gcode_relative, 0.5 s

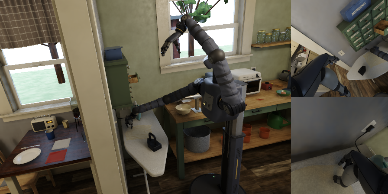R 703 -423 894, 0 0 -100, 60 -80 0, 21, tips 15 22 125, 15 72 125, 7 44 74, -10 40 66, -21 39 59. L 368 -48 1606, 0 0 -100, -100 0 0, 96, tips 15 12 123, 21 -106 124, 4 -106 125, -13 -107 122, -28 -104 102. Camera 763 1162 1794, -14 -92 -36, -98 19 -10

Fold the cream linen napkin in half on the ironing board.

T1 G91 G1 X0.0 Y0.0 Z0.0 A0.0 B0.0 C0.0 S3.4
T1 M100 (thumb) -0.3 7.5 0.2
T1 M100 (index) -0.2 -7.2 0.1
